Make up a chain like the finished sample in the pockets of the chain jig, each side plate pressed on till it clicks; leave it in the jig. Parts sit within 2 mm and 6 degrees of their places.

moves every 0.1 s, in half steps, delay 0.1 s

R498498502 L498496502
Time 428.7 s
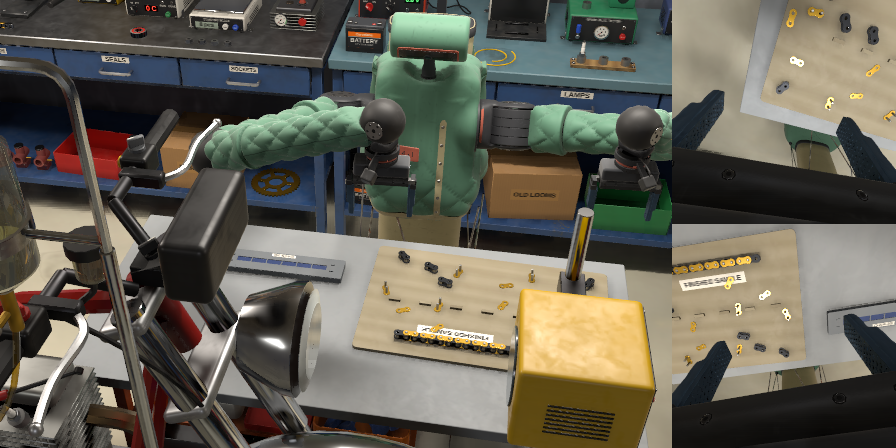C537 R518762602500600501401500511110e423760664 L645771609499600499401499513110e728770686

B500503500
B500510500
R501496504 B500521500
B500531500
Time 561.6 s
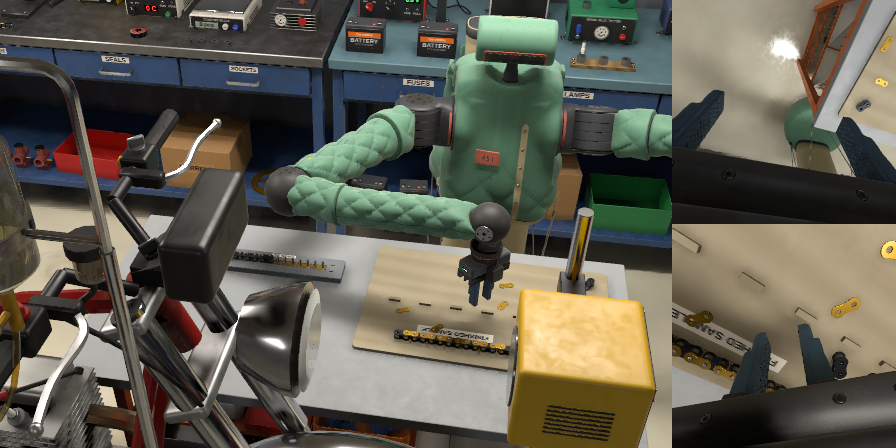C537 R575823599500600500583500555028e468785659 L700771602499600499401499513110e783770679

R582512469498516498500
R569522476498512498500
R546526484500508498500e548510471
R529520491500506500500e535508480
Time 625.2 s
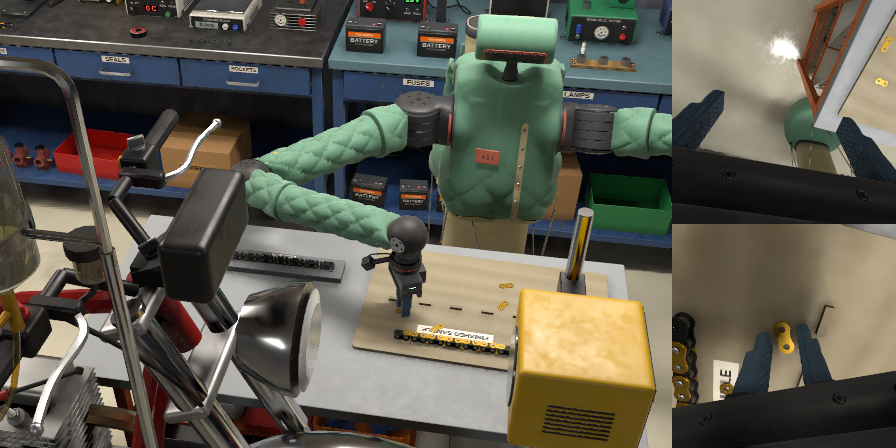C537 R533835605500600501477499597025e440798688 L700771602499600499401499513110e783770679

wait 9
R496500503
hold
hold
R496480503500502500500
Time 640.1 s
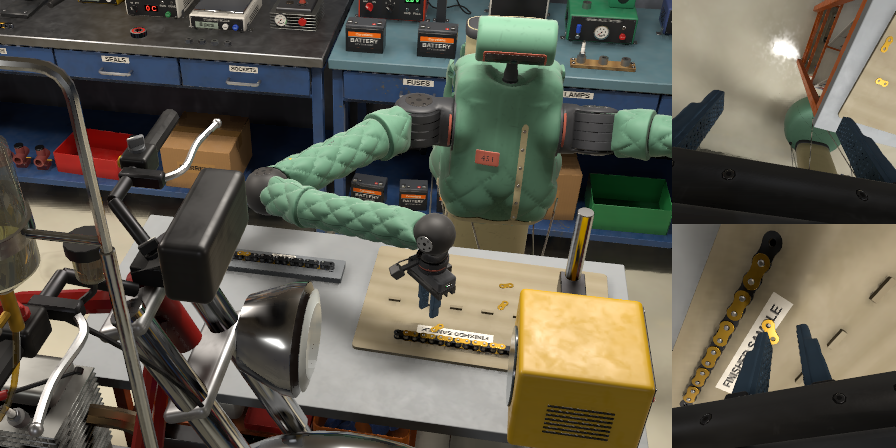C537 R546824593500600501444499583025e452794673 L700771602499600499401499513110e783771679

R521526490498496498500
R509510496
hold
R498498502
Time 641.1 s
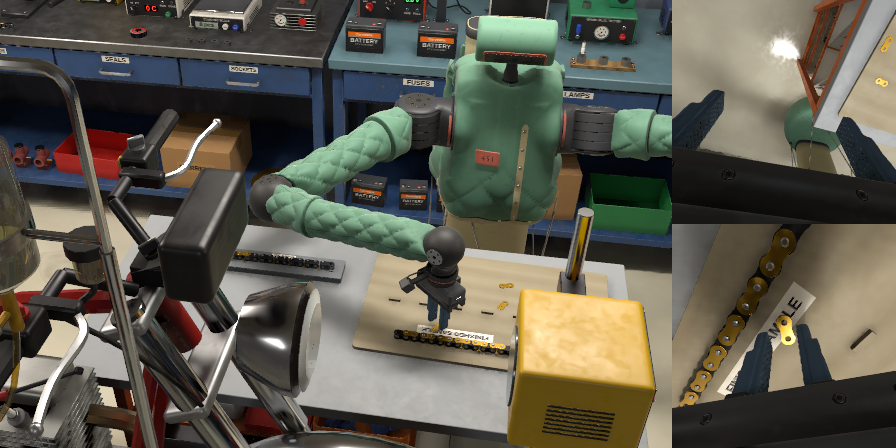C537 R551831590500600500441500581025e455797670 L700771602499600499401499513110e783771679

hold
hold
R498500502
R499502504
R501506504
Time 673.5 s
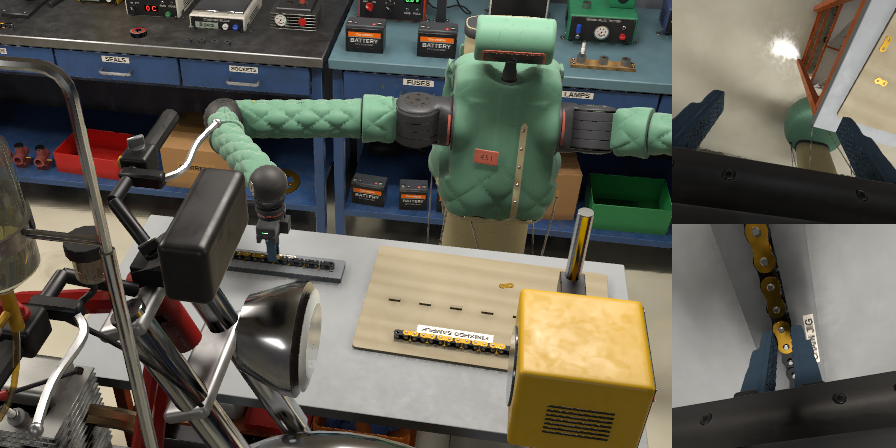C537 R456829647501600500517500599015e416797765 L699770602499600499401499513110e783769679

hold
R502498502
hold
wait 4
R502498502500500500514
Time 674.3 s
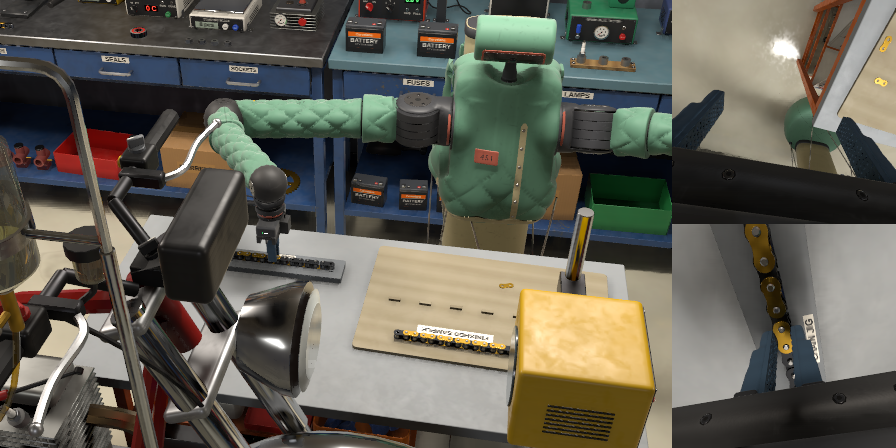C537 R456829647501600500517500599015e416797765 L699770602499600499401499513110e783769679

R502498502500500500510
hold
hold
hold
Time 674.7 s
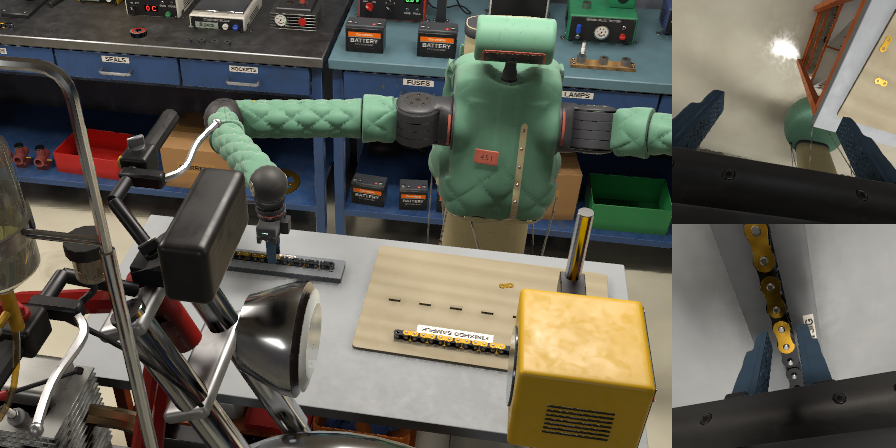C537 R456829647501600500517499599025e416797765 L699770602499600499401499513110e783769679

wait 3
R502476502
R508460501
R540462495498498500500
R575476489500496502500
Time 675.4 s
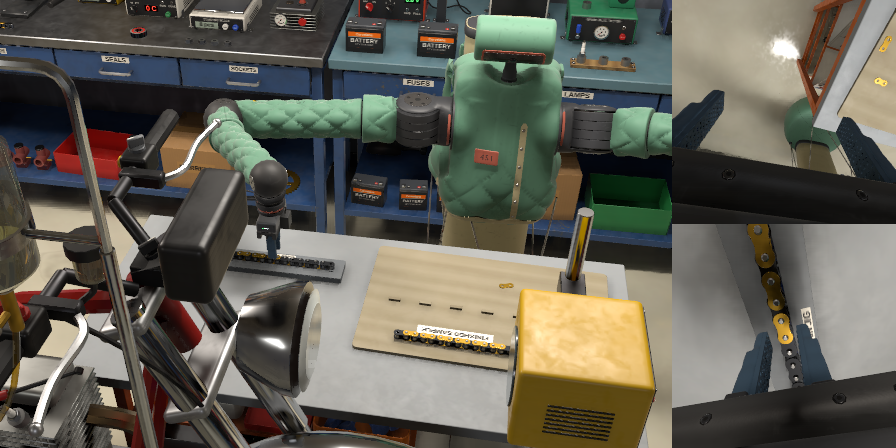C537 R456826647501600500517500599025e416797764 L699770602499600499401499513110e783769679

R597488485500494502500
R601492484500494500500
R601494486500494498500
R599496486500494498500e511494423
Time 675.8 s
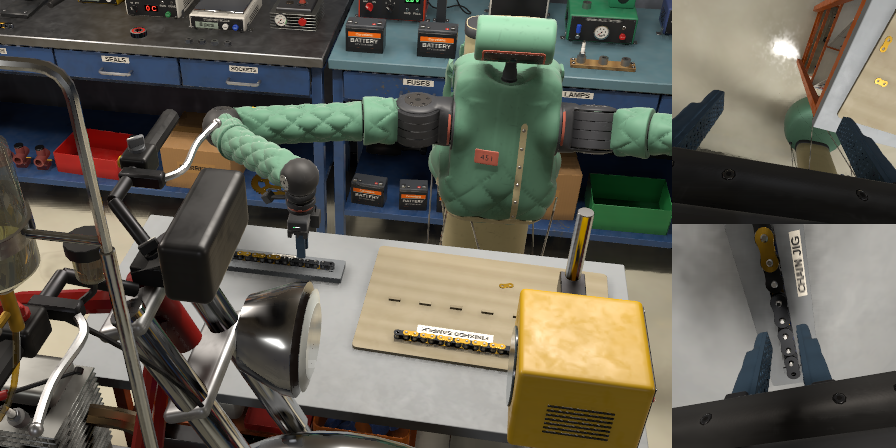C537 R477823644500600500513500599025e416797753 L700771602499600500401499513110e783769679

R599496486500496500500e512492419
R601496488500496500500e515494414
R598498489500494500500e517498416
R598498489500494498500e523496413
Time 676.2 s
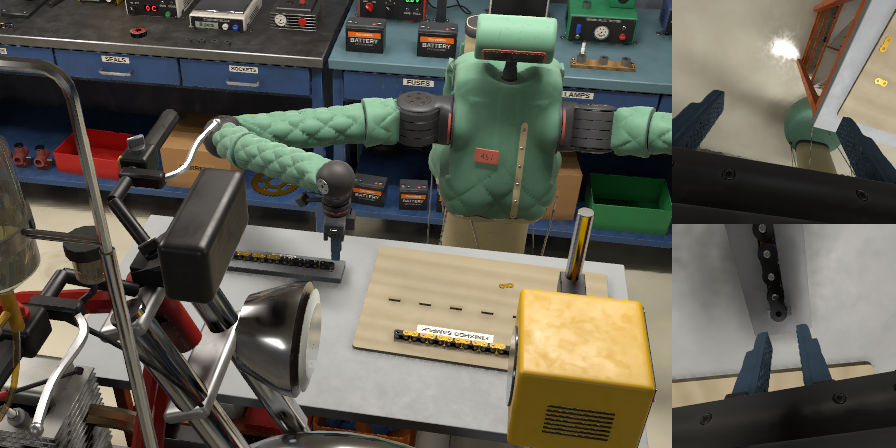C537 R497823641500600500510500600025e418795738 L700770602499600499401499513110e783769679

R597496487500494498500
R597496487500494500500
R599496486500494500500
R597500487500494500500
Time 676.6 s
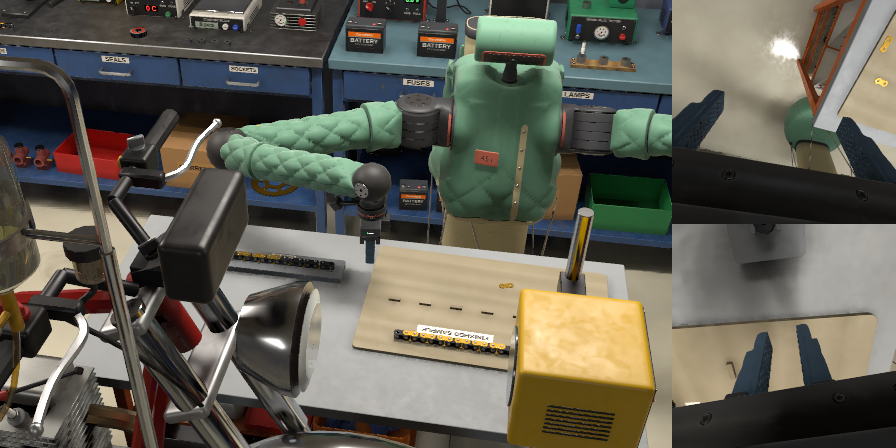C537 R517822638500600500505500600025e423794721 L700770602499600499401499513110e783770679

R597500485e542492405
R595498485500496498500
R595496487500494498500
R598496489500494498500
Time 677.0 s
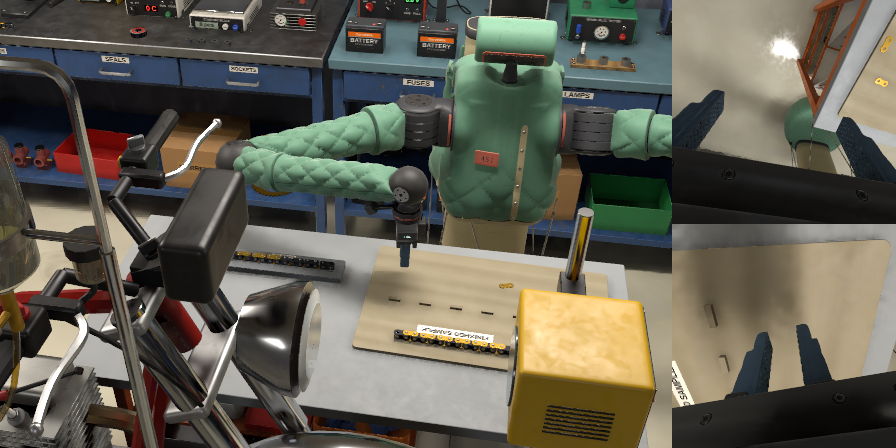C537 R538823634500600501502499600025e432792702 L700771602499600499401499513110e783770679

R597498487500494500500
R597498487500494500500
R597498487498494498500e566492415
R595496487498496498500
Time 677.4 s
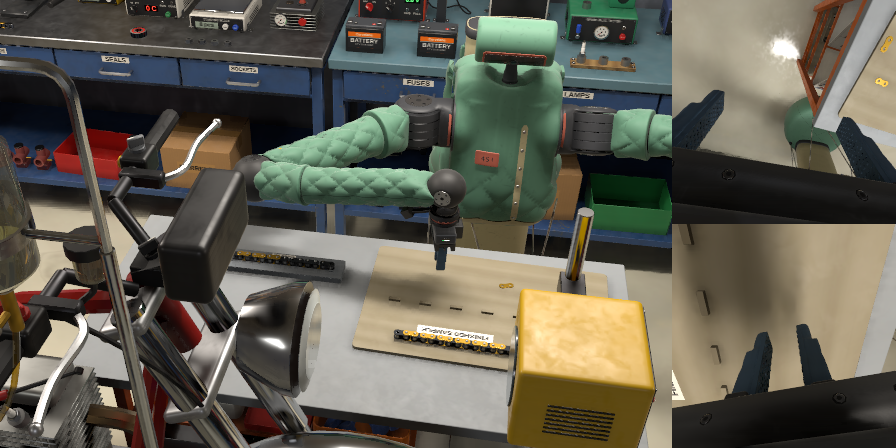C537 R559823631500600501498499600025e444792683 L700771602499600499401499513110e783770679

R591496488500496500500
R593498487500494500500
R595498487500494498500
R591502488500494498500
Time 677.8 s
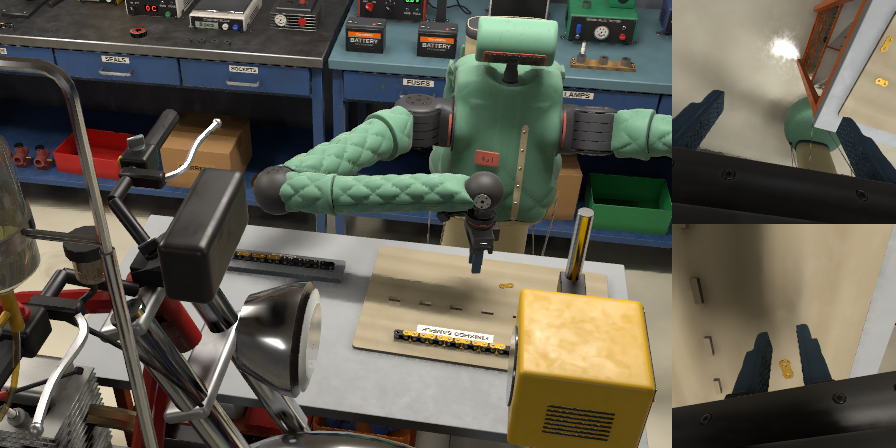C537 R579823628500600501494499600025e459789667 L700771602499600499401499513110e783770679

R577518488e565506446
R561536491498496500500
R540536495
R524528500
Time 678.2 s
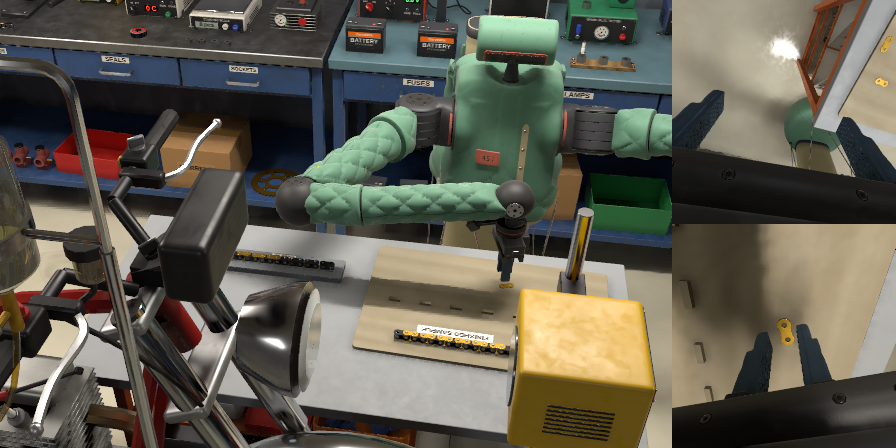C537 R594828626499600500491500600025e472789655 L700771602499600499401499513110e783769679

R512512500500500498500
hold
hold
hold
hold
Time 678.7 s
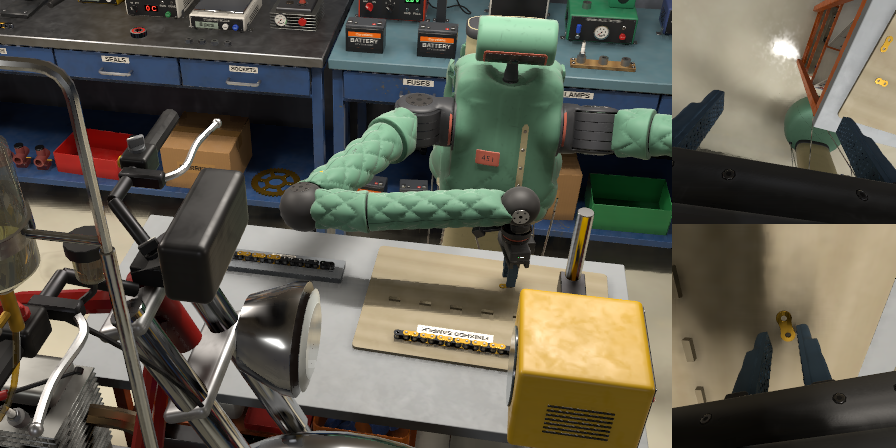C537 R597831625500600500491500600025e475792653 L700771602499600499401499513110e783769679

hold
R494498503
hold
hold
hold
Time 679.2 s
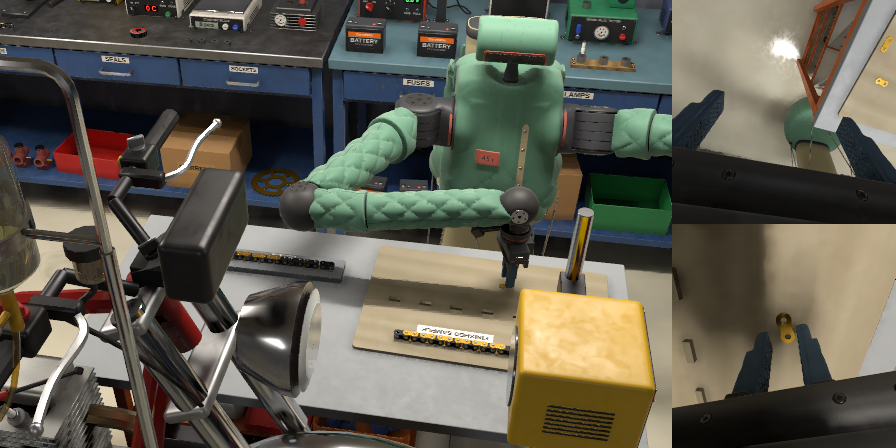C537 R596831626500600500491500600025e475792654 L700771602499600499401499513110e783769679

R498498502
R498502502
R497504505
R497506505
R499506504
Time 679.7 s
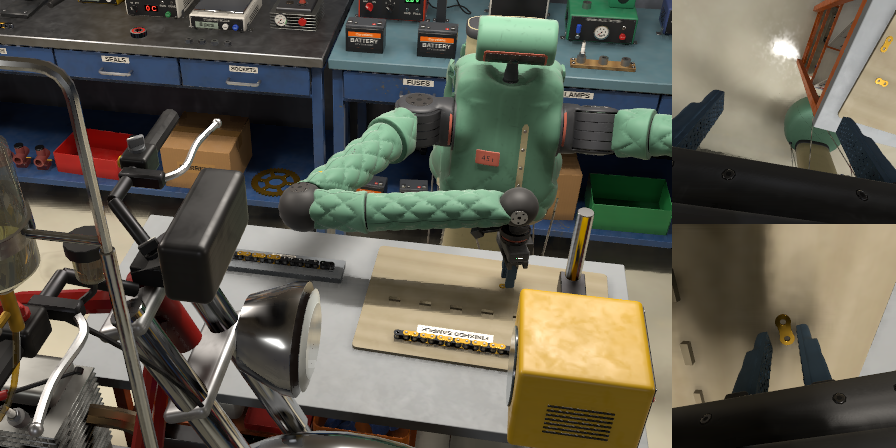C537 R596831626500600500491500600025e474792654 L700771602499600499401499513110e783769679

R499508504
R499508504
R496508503
R498506502
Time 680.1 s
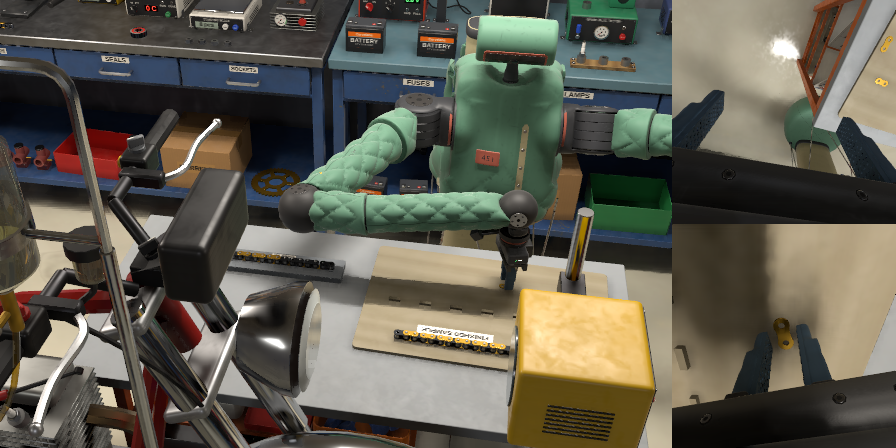C537 R596834626500600500491500600025e474793654 L700771602499600499401499513110e783769679

R498504502
hold
R498500502
R498500502
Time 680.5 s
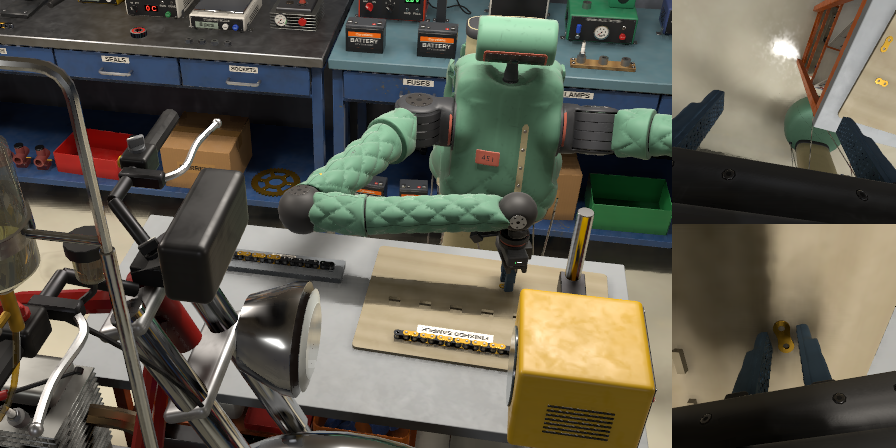C537 R596835626500600500491500600025e474794654 L700771602499600499401499513110e783769679

R498500502
R498500502
hold
R498498502
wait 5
R498498502500500500475
hold
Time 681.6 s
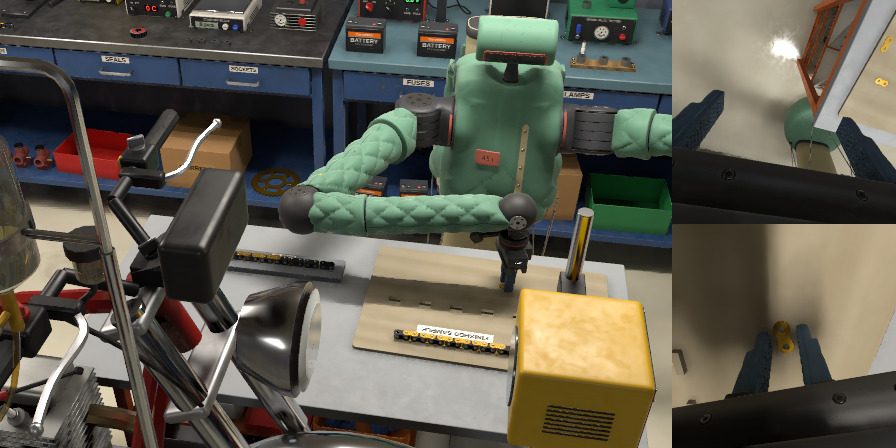C537 R596835626500600500491500600025e474795654 L700771602499600499401499513110e783769679

hold
hold
hold
hold
hold
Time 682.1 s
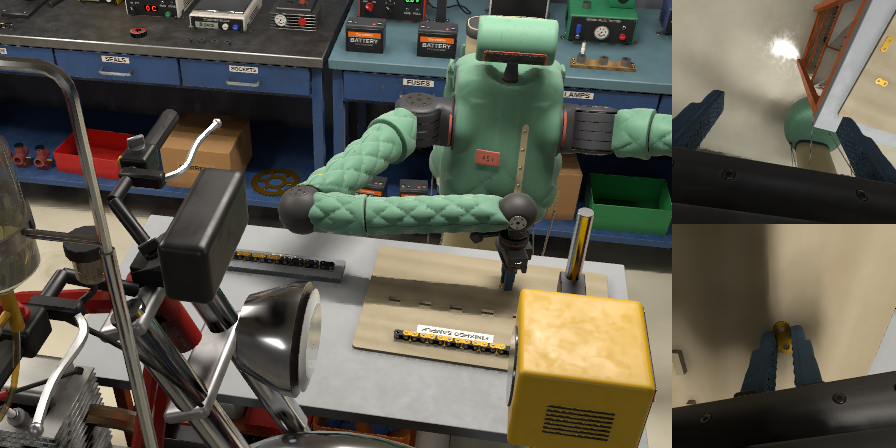C537 R596835626500600500491500600015e474795654 L700771602499600499401499513110e783769679

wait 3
R500478502
R497458505500502500500
R475438507
R449430509500504500500
